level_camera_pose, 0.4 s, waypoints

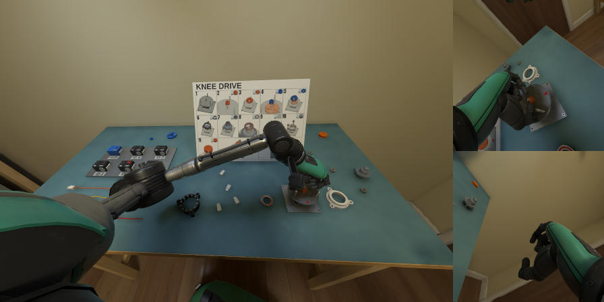R 556 319 121, 54 71 45, 8 -57 82, 22, tips 17 21 107, 17 73 108, 6 44 75, -10 40 66, -22 39 59. L 215 402 256, 4 100 2, -100 4 2, 11, tips 18 -28 106, 17 -66 108, 6 -43 74, -10 -40 66, -22 -39 60. Base. Head 22 36. Camera 451, -3 68 74, 100 5 0
R639580280554571545508443582022t500500500i500500500m500500500r500500500l500500500 L554600314504600502400504502011t500500500i500500500m500500500r500500500l500500500 B500500500 E500500

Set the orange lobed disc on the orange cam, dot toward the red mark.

L549592327508599507400508496034t497516505i498484505r501500500l501500499
